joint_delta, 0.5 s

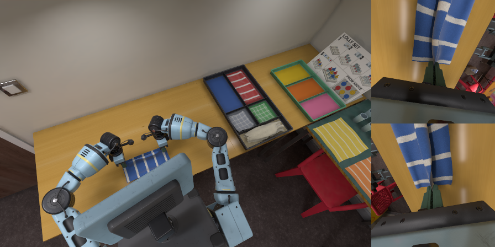R joints 134 24 -102 81 -63 95 -34, 518 -122 880, -33 0 -94, 94 0 -33, 3. L joints 135 22 -103 81 -62 94 -34, 518 110 882, -33 0 -95, -95 0 33, 3. Torso joints 317. Base. Camera 134 -46 1943, 41 -22 -89, -40 -91 4

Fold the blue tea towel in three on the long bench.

R432417494289555608396497 L429414494285554610396497 B500500500
